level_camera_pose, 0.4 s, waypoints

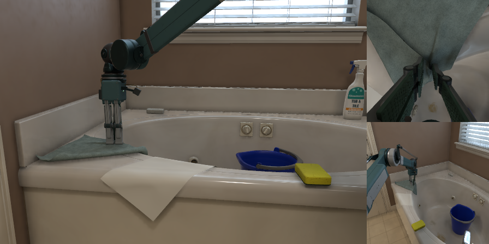R -251 314 1094, 0 99 -11, 4 11 99, 22. Camera 847, 0 23 97, 100 0 0
R437579524500599489504511599022

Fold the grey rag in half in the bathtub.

R437577524500599489504511599000
